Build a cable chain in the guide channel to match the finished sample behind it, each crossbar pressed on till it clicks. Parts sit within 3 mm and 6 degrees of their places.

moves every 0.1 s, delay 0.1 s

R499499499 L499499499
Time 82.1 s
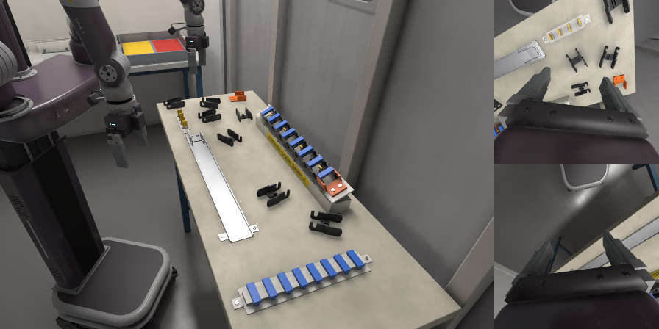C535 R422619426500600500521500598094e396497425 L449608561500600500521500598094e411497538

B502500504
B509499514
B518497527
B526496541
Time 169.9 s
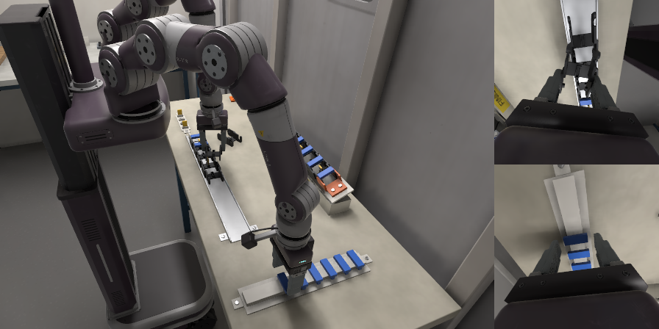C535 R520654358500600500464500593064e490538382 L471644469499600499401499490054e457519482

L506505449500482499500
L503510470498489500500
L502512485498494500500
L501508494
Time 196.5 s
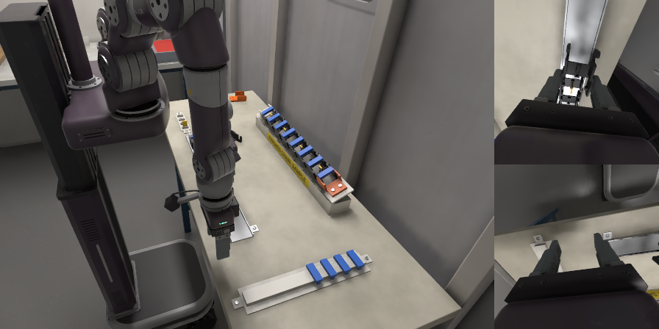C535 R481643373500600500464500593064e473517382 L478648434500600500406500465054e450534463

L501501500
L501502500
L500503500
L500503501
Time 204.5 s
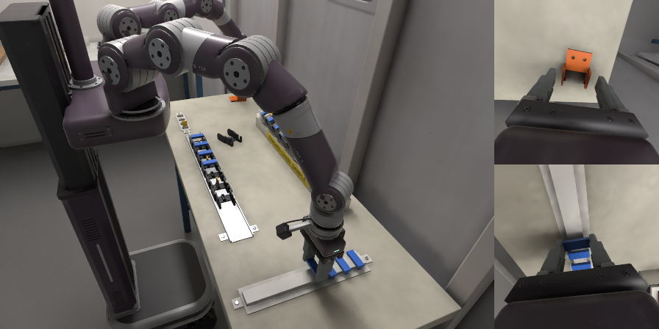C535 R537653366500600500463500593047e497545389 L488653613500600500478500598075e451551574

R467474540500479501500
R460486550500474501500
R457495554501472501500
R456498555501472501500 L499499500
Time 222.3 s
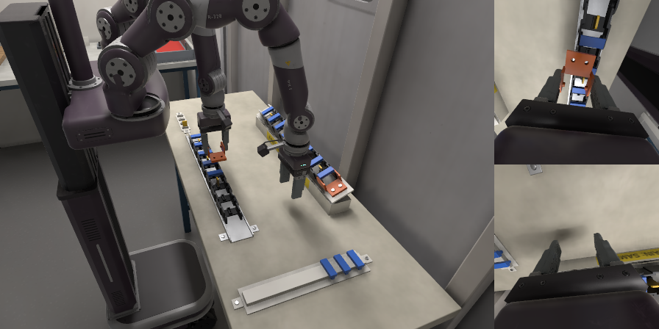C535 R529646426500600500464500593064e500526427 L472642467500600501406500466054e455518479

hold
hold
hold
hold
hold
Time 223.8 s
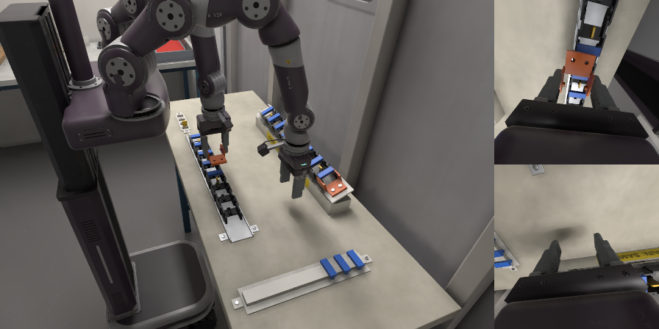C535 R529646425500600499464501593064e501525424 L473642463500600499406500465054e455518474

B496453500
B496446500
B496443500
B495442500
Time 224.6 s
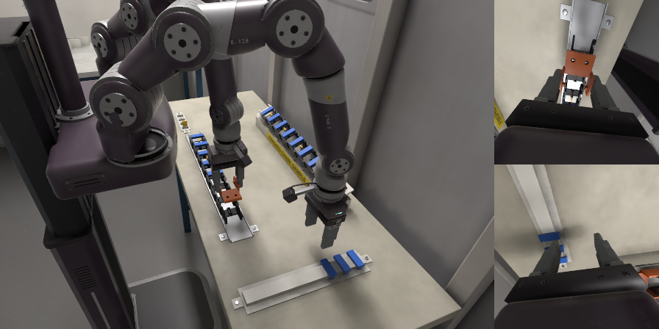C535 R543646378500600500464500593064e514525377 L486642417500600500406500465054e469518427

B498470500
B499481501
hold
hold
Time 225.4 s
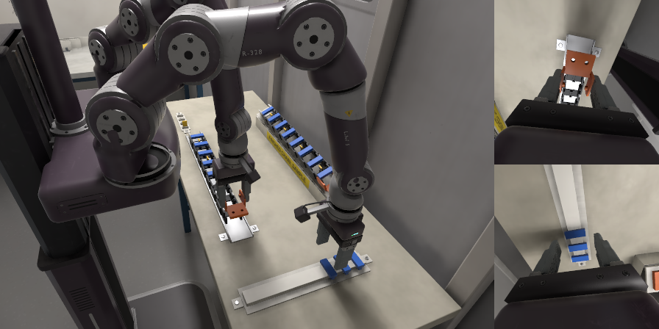C535 R546646369500600500464500593064e517525369 L489642407500600500406500465054e472518419

hold
hold
R498500502 L498500501
R499507501 L499507500
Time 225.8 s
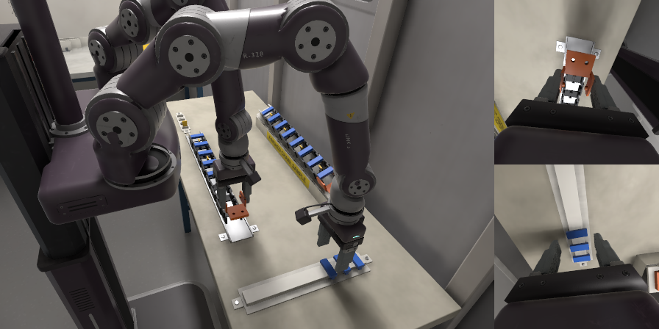C535 R546646368500600500464500593064e517525369 L490642407500600500406500465054e471518419

R499515501 L500513499
R499517500 L501514499
R499513501 L500512500
R498507501 L498507501
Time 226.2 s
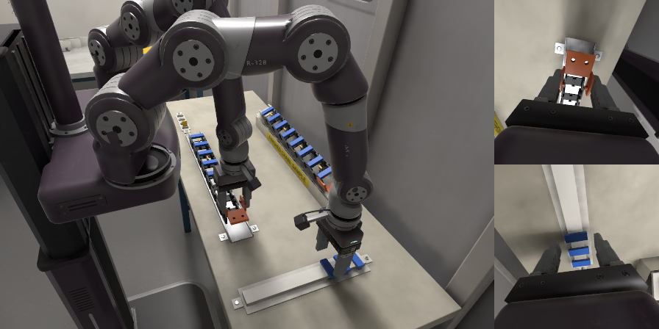C535 R546652368500600500464500593064e519530369 L490647406500600500406500465054e473522417

hold
hold
hold
hold
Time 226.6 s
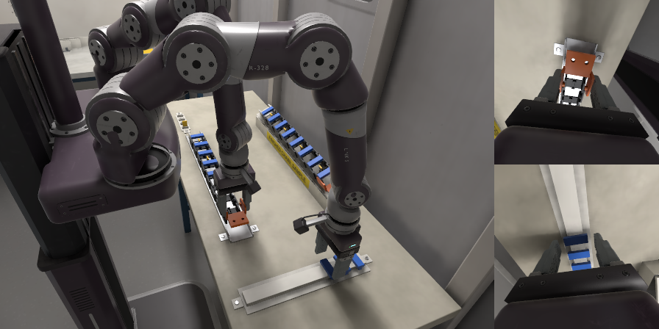C535 R546654368500600500464500593064e519532369 L490649406500600500406500465054e474524417

R499501501 L499501500
R499503501 L498503500
R499504500 L498503500
R499504500 L499502500499500500500
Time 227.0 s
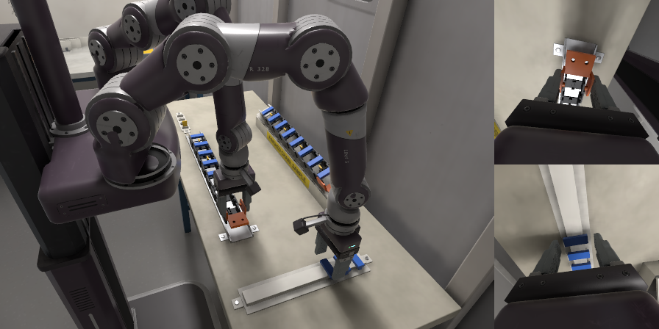C535 R546655368500600500464500593064e520533369 L490649406500600500406500465054e474525417

R499503500 L499501500
R499503500 L499501501
R499504500 L499503501
R499504500 L499504500
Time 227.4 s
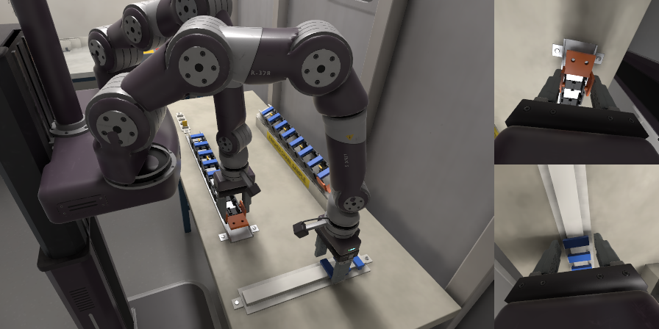C535 R546657368500600500464500593064e520534369 L490651406500600499406500465054e475526417

L499505500
L499505501
L499505501
L499505501
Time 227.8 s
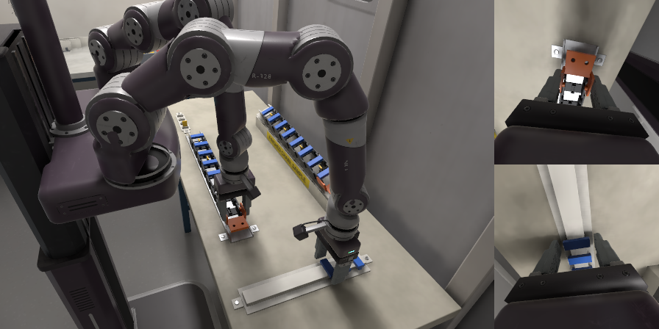C535 R546658368500600500464500593064e521536369 L490653406500600499406500465054e475528416

R499499501 L499505501
L499505501
L499505501
L498504502
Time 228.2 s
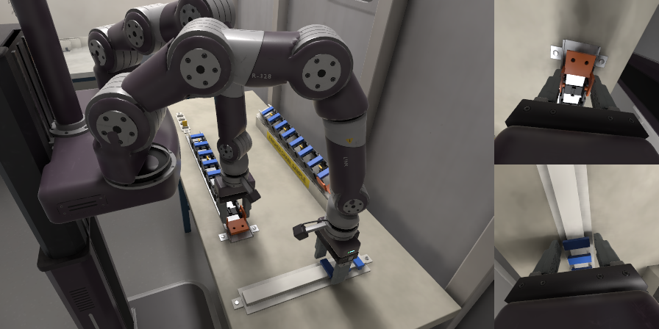C535 R546658368500600500464500593064e521536369 L490656406500600499406500465054e476530416

L498504502
L499505501
L499504501
hold
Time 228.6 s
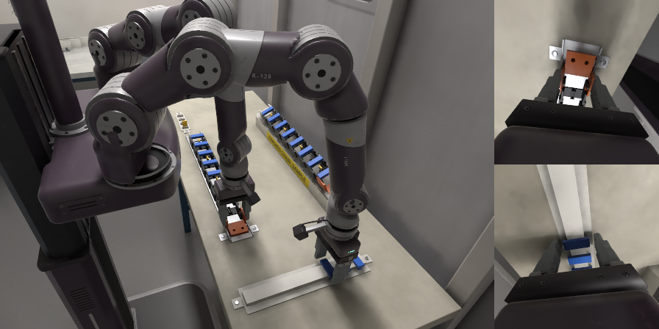C535 R546658368500600500464500593064e521536369 L490658407500600499406500465054e477532415

hold
hold
hold
L499499501500500500500
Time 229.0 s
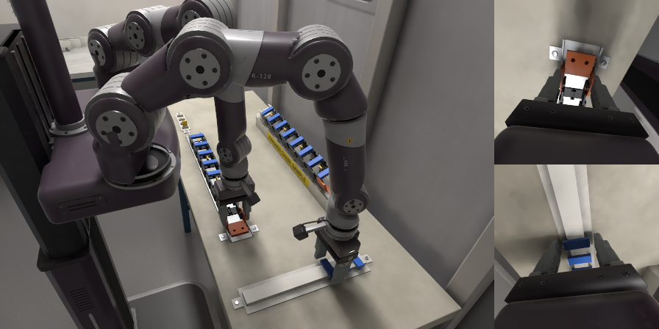C535 R546658368500600500464500593064e521536369 L490658407500600499406500465054e477533415

hold
hold
hold
hold
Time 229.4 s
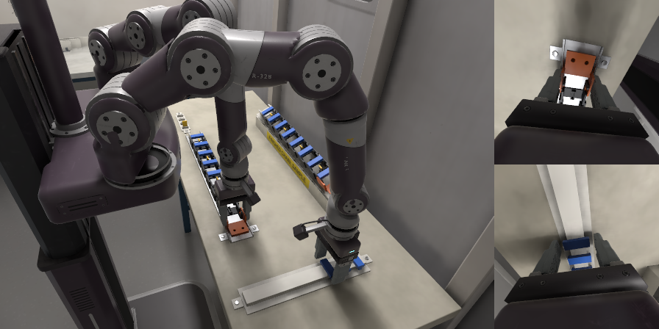C535 R546658368500600500464500593064e521536369 L490658407500600500406500465054e477532416

R498499500500501500460 L499499500500500500521
R499499500500501500460
R499499501500500500460
R499499501500500499490
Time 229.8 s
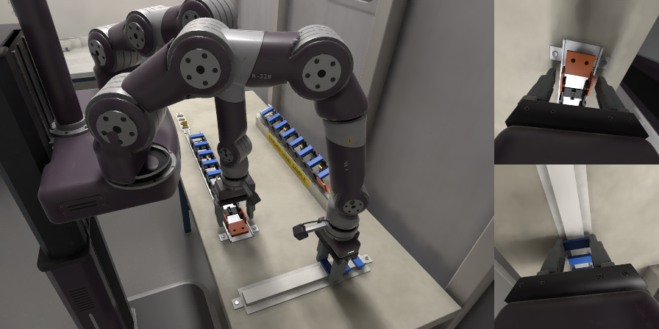C535 R546658368500600500465500594047e521536369 L490658407500600500406500465075e477532415

R498494501500500499490 L498495501
R498485500500500500490 L498487500
R494474505499496500500 L495479508500502500500
R484466515499491500500 L490472522500507500500
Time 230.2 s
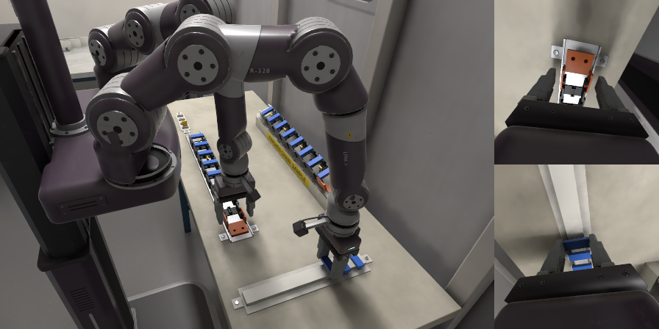C535 R546654368500600500464500593047e520533369 L490654407500600500406500465075e476530416

R473470527500484500500 L485475538500512500500
R462482537500477501500 L480486551500517500500
R456493543500472501500 L476495558500520500460
R456498545500471501500 L474499560500520501460
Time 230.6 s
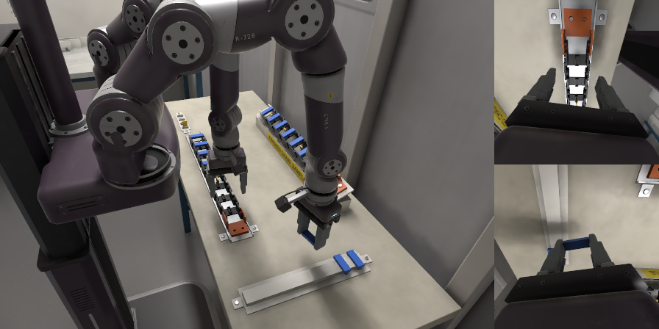C535 R534644381501600499440501580047e513521377 L483646425501600499401501485075e476520426

R455500546500471501500 L475500561501520500460
R454500546501471501500 L476499561501521500486
R453501545501471501500 L476498561501521500500
R452502544501471500500 L475499560501521500500
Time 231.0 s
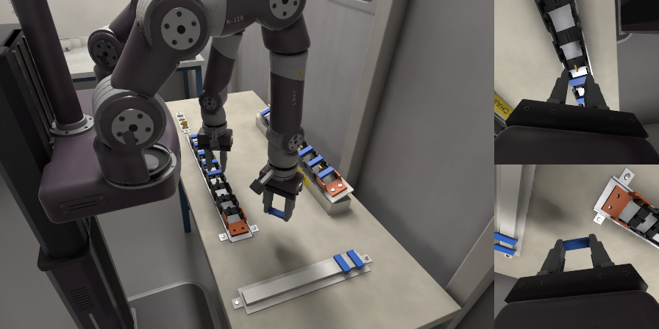C535 R515644401500600499412501547047e505518394 L473646451500600498401500516031e482519447

R452503544500471500500 L474499559501521500500
R453503543500471500500 L475499559502520500500
R453503543500471500500 L474500559502520500500
R452502542500471500500 L474500559502521500500
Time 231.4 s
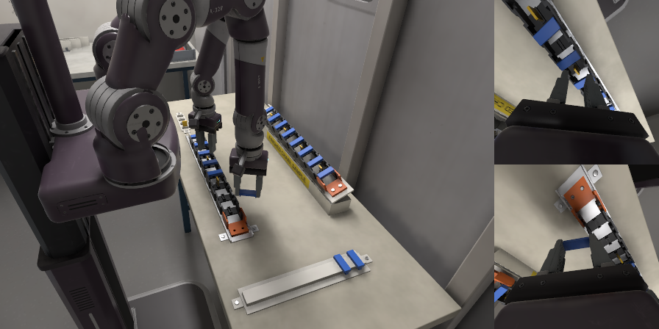C535 R494644423500600500400500500047e486518415 L462645480500600498413501548031e476520488

R456504537500474500500 L474500559502521500500
R462507531501478500500 L473500560502521501500
R472511522501484500500 L472500560501521501500
R485514511501491501500e494512521 L471500559501520501500e448497534
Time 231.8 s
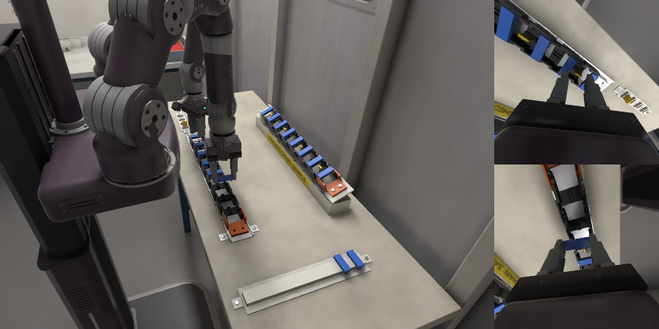C535 R480646437501600499405500470047e475520425 L452646503500600498429501571031e461519508

R494512502500496501500 L472500557502520500500
L475500556502521500500
L476500552501519501500
L479501545501516501500
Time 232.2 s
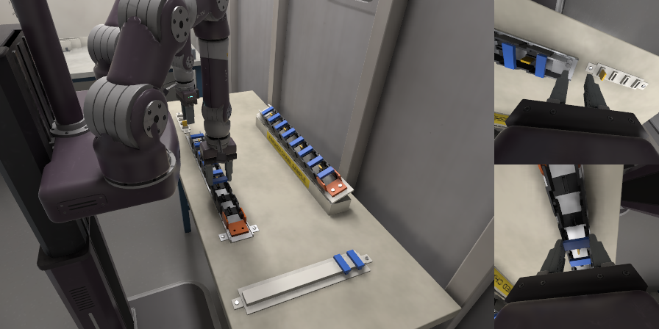C535 R477650439500600499406500465047e474523430 L439647530500600499457501590031e437520523

L485504534501511500500
L493511518
R500500499 L498512506
L499506500
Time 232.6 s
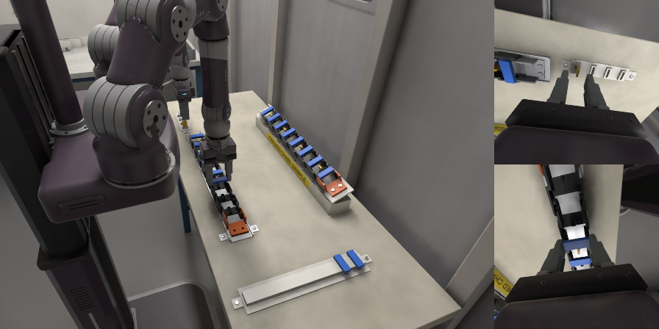C535 R477650439500600499406500465047e474524430 L435650539500600499466501594031e432523526

hold
hold
hold
hold
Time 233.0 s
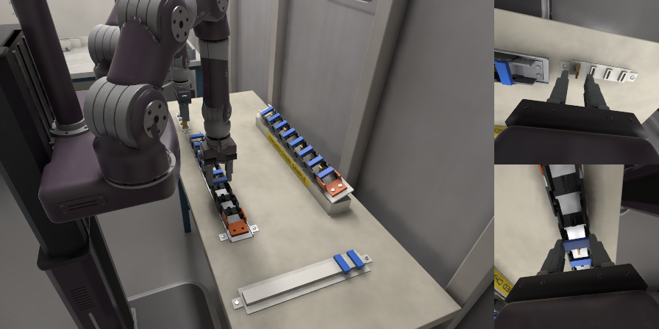C535 R477650439500600499406500465047e474524430 L435651539500600499466500594031e432525527

hold
R500500498 L501499498
hold
hold
L499499499
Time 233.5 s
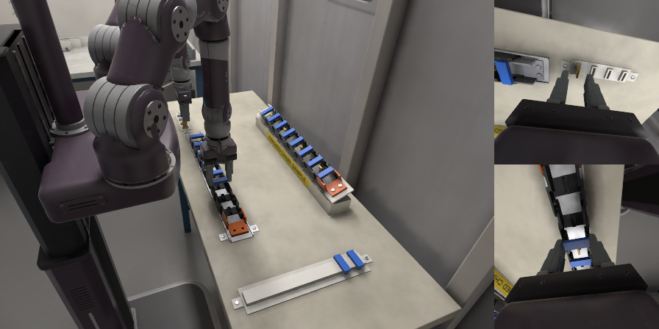C535 R477650439500600499406500465047e474524430 L436651539500600500466500594031e433525527

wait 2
R500500499 L499501499
R501502498501500500500 L499503499500499500500
L499503499
R500501499 L498503499500498500500
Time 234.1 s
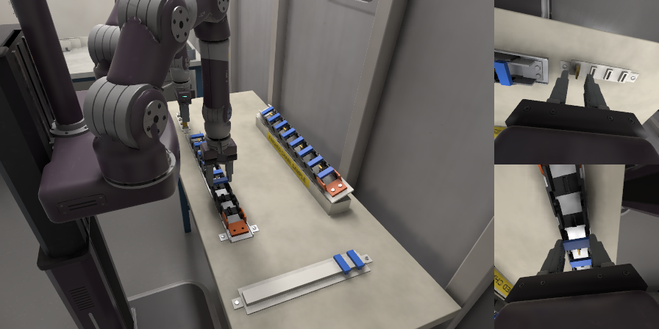C535 R478651439500600500406500465047e474524430 L435652539500600499465500594031e433526527

R500501499e497503497 L498503499e499503503
R500502499 L499504499501500499500e500505504
R499502499 L500504499
R500503500 L500504500
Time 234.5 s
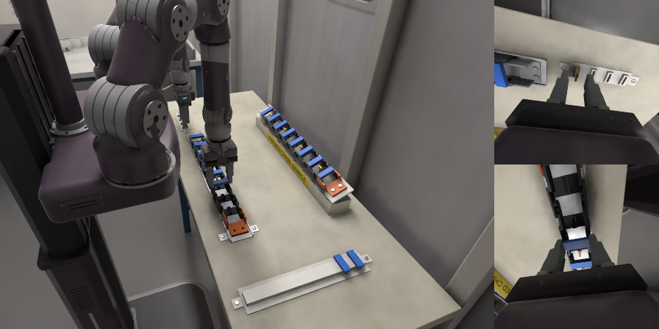C535 R478652438500600500406500465047e474525430 L435654539500600500464500593031e432527529

R500503499e498505497 L499504499500500500500e500504502
R500503499 L499503499
R500503499 L499502499
R500503499 L500502499
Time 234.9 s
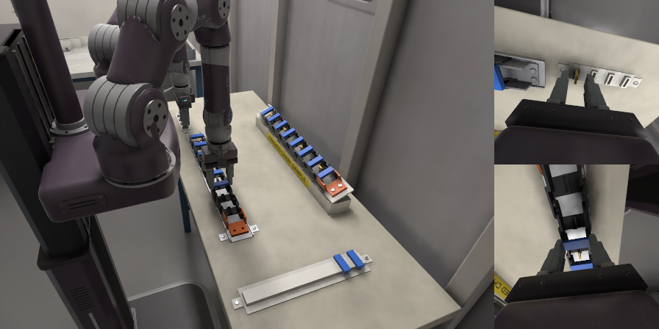C535 R478653439500600500406500465047e474527430 L435656539500600500464500593031e433529529

R500499499 L500499499
hold
hold
hold
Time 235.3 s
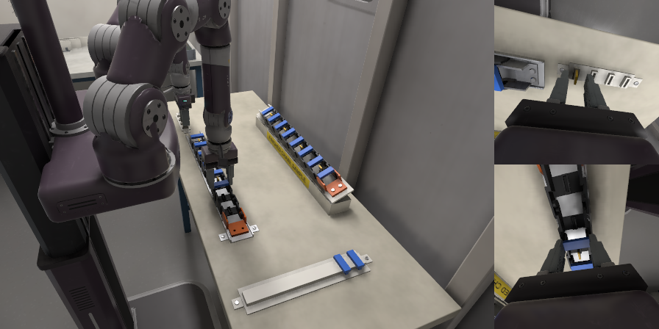C535 R478654439500600500406500465047e475527431 L435656539500600500464500593031e433530530

hold
hold
R499499499500500500517
Re497501496 L499500498
L499501498500501500468
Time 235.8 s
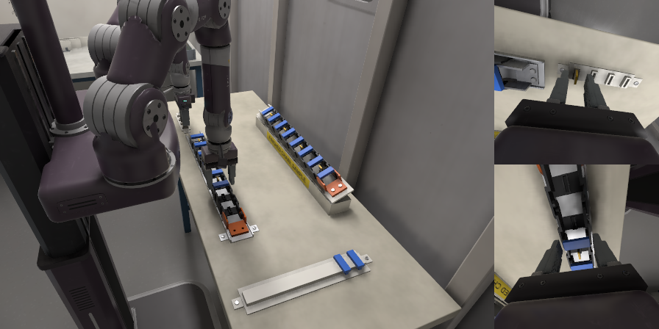C535 R478654439500600500406500465064e475527431 L435656539500600500464500593031e433530530

hold
R500500498 L500499498
L500499499
R500498498 L499498499
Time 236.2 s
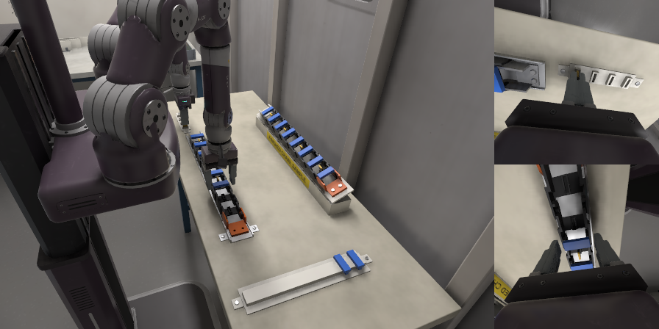C535 R478654438500600500406500465064e475527430 L435657539500600500465500594002e433530530

R503490496500502500500 L499490499
R509482490500506500500 L500480498
R526482477500515500500 L505470488501504500500
R542488464500523500500 L511466474500509500500
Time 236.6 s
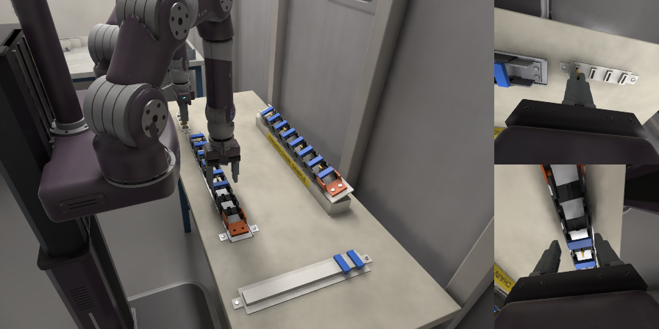C535 R484648434500600500403500476064e479522425 L436649537500600500467500594002e433523526

R550494456500528500500 L519475457500516500500
R551498455500530500500e536499456 L525487443499521501500e515490487
R552498456500530500500 L526495437499522500500e541495477
R552496457500530500500 L525499435500523500500
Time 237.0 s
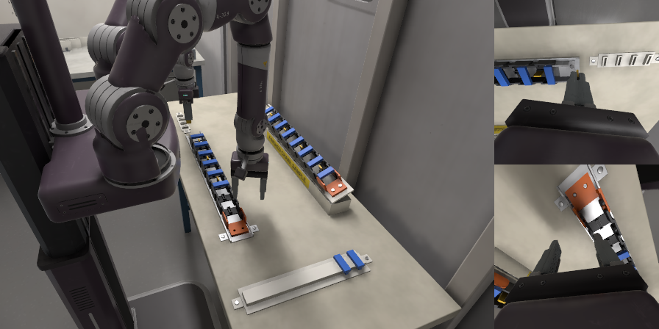C535 R502647417500600500401500513064e493520413 L444642519500600500490500599002e441515519

R553497457500531500500 L525501436500524500500
R554500457500531499500 L525500436499523499500
R554501456499530499500 L525500436498523499500
R554500454499530499500 L526500435498524499500
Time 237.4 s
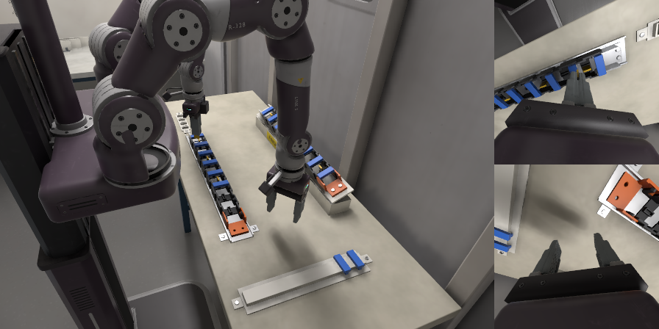C535 R528647396499600501420499560064e509522389 L456642488499600501529499596002e468517496

R553500453499530499500 L526499435499524499500
R550501454499530499500 L526498435499523499500
R544505460499527499500 L525497436498523500500
R536510468499522499500 L526497437498523500500
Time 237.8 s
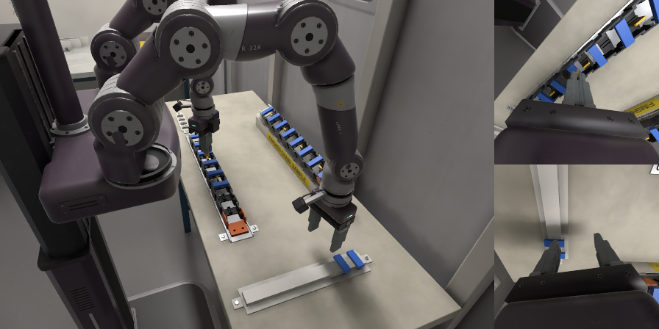C535 R549648377499600501452499588064e517528374 L468642460500600502560499580002e480516460

R523514481499514499500 L526498438498523500500
R511515491499506499500 L525500438498524500500
R503509498 L525502440498524500500
L525504442499522500500
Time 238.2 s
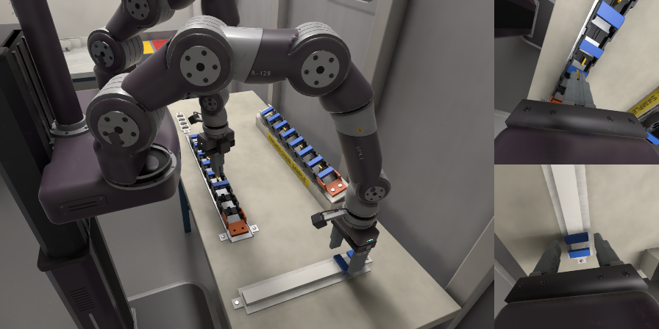C535 R556653371499600500464499593064e520535371 L477642436500600501581500558002e477514439

R499499501 L521512452499519499500
L516520463499515499500
L508523479499508499500
L502521493
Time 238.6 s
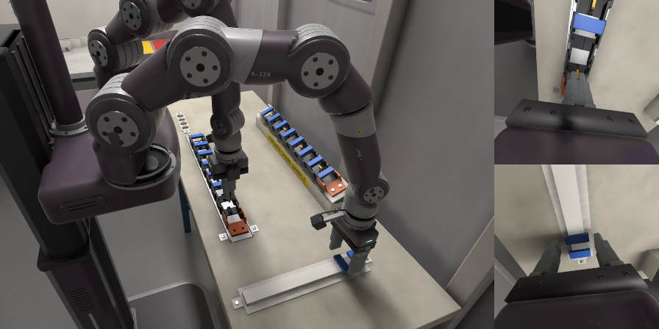C535 R556654371500600500464500593064e520536371 L486648417500600501593500536002e475520424

R499499501 L499513500
L499504501500500500500
hold
L499499500
